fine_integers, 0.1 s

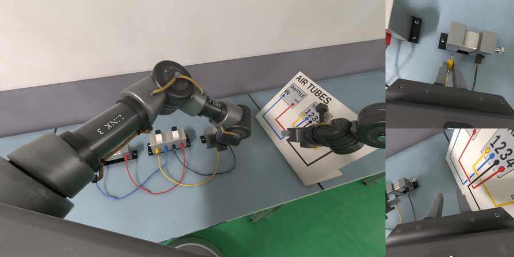R 592 -277 176, 64 17 -75, 26 -97 0, 32. L 572 4 52, 40 20 -89, 44 -90 0, 14. Base. Head 12 50. Camera 126 14 671, 64 13 -76, 20 -98 0
59208,-27697,17641,-28334,-3681,-10653,3239,57209,392,5210,-28769,-6728,-6823,1440,0,0,0,2012,8644

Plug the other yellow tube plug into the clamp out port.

59190,-27633,17677,-28339,-3685,-10659,3239,57500,696,5034,-28788,-6794,-6789,40,-1,0,1,1997,8644
